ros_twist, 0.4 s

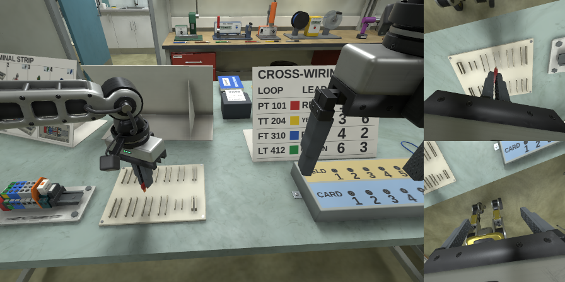R 305 -153 307, 0 0 -100, 0 -100 0, 110. L 452 179 101, 1 -1 -100, 31 95 0, 6. Base. Camera 127 5 468, 80 5 -60, 6 -100 0

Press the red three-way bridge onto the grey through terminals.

right_twist: {linear: {x: 0.000, y: 0.000, z: 0.000}, angular: {x: 0.00, y: 0.00, z: 0.00}}
right_gripper: {position: 0.110}
left_twist: {linear: {x: -0.011, y: 0.181, z: 0.023}, angular: {x: 0.01, y: -0.01, z: -0.72}}
left_gripper: {position: 0.000}
cmd_vel: {linear: {x: 0.000, y: 0.000}, angular: {z: 0.000}}
